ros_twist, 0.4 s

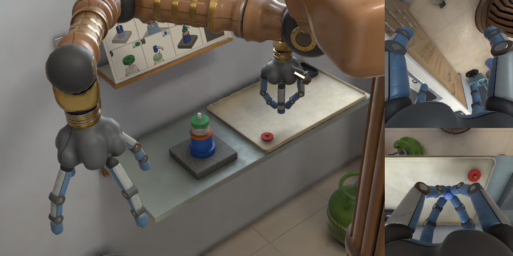R 521 142 95, 0 0 -100, 38 93 0, 19, tips 0 -20 178, 19 -1 177, 0 19 177, -19 0 178. L -64 729 400, 0 0 -100, 57 -82 0, 195, tips 0 110 179, 110 0 179, 0 -110 179, -110 0 179. Camera -844 660 1107, 79 -12 -60, -21 -97 -8

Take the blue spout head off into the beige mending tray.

right_twist: {linear: {x: 0.043, y: -0.162, z: -0.096}, angular: {x: 0.00, y: 0.00, z: 0.00}}
right_gripper: {position: 0.004}
right_thumb: {thumb_x: 0.000, thumb_y: 0.000, thumb_z: 0.000}
right_index: {index_x: 0.000, index_y: 0.000, index_z: 0.000}
right_middle: {middle_x: 0.000, middle_y: 0.000, middle_z: 0.000}
right_ring: {ring_x: 0.000, ring_y: 0.000, ring_z: 0.000}
left_twist: {linear: {x: 0.000, y: 0.000, z: 0.001}, angular: {x: 0.00, y: 0.00, z: 0.00}}
left_gripper: {position: 0.195}
left_thumb: {thumb_x: 0.000, thumb_y: 0.000, thumb_z: 0.000}
left_index: {index_x: 0.000, index_y: 0.000, index_z: 0.000}
left_middle: {middle_x: 0.000, middle_y: 0.000, middle_z: 0.000}
left_ring: {ring_x: 0.000, ring_y: 0.000, ring_z: 0.000}
